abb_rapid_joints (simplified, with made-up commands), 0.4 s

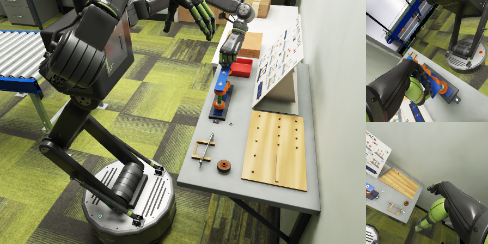R joints 126 37 -70 102 -87 109 -114, 405 -133 1282, 0 0 -100, 100 0 0, 96, tips 15 -12 123, 21 106 124, 4 106 125, -13 107 122, -28 104 102. L joints 101 55 -110 80 135 -81 -96, 457 282 945, 1 0 -100, 38 93 1, 1, tips 19 -34 106, 19 -56 107, 6 -45 63, -10 -43 56, -22 -42 51. Torso joints 403. Base. Camera 594 -817 1599, -22 71 -67, 96 27 -3
T_ROB_R: MoveAbsJ [125.8,36.8,-70.3,102.1,-86.8,108.8,-114.3], v10, fine, tool0;
T_ROB_R: g_MoveTo 96.0;
T_ROB_R: Set_thumb [15.0,-12.0,123.1];
T_ROB_R: Set_index [21.1,105.6,124.2];
T_ROB_R: Set_middle [4.0,106.2,125.3];
T_ROB_R: Set_ring [-12.5,106.7,121.6];
T_ROB_R: Set_little [-28.1,104.4,102.2];
T_ROB_L: MoveAbsJ [100.8,55.0,-110.5,80.4,135.2,-80.5,-95.6], v10, fine, tool0;
T_ROB_L: g_MoveTo 1.1;
T_ROB_L: Set_thumb [18.7,-34.4,106.0];
T_ROB_L: Set_index [18.6,-56.2,107.4];
T_ROB_L: Set_middle [6.3,-44.9,62.7];
T_ROB_L: Set_ring [-10.3,-42.7,55.8];
T_ROB_L: Set_little [-21.7,-41.8,51.1];
Set_torso [402.8];
Set_base [0.0,0.0,0.0];

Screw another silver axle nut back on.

T_ROB_R: MoveAbsJ [125.9,37.0,-70.2,102.2,-86.7,108.8,-114.3], v10, fine, tool0;
T_ROB_L: MoveAbsJ [99.1,38.9,-110.6,69.3,126.4,-106.8,-137.6], v200, fine, tool0;
T_ROB_L: g_MoveTo 0.0;
T_ROB_L: Set_thumb [16.9,-38.5,104.1];
T_ROB_L: Set_index [19.0,-52.8,106.2];
T_ROB_L: Set_middle [6.3,-44.9,62.6];
T_ROB_L: Set_ring [-10.6,-43.1,55.6];
T_ROB_L: Set_little [-21.1,-41.0,51.1];
Set_base [0.0,-0.1,0.0];
